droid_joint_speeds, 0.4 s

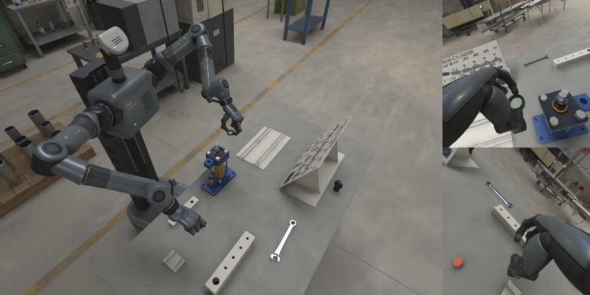R joints 90 94 -118 114 52 -28 64, 581 -376 937, 0 0 -100, 100 0 0, 14, tips 17 26 108, 26 67 109, 6 44 75, -13 41 67. L joints 114 74 -117 125 68 -31 87, 566 75 1052, -8 -32 -94, -99 15 4, 18, tips 18 -22 108, 26 -68 110, 6 -45 63, -14 -43 57. Torso joints 664. Base. Camera 920 -744 1839, -32 64 -70, 92 40 -6

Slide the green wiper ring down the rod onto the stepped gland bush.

[0.00, 0.00, 0.00, 0.00, 0.00, 0.00, 0.00, 0.86, 0.000, 0.000, 0.000, 0.000, 0.000, 0.000, 0.000, 0.000, 0.000, 0.000, 0.000, 0.000, 0.09, -0.32, 0.22, 0.02, 0.21, -0.02, -0.09, 0.97, 0.001, 0.002, 0.001, 0.000, 0.000, 0.000, 0.000, 0.000, 0.000, 0.000, 0.000, 0.000, 0.000, 0.000, 0.000, 0.000]
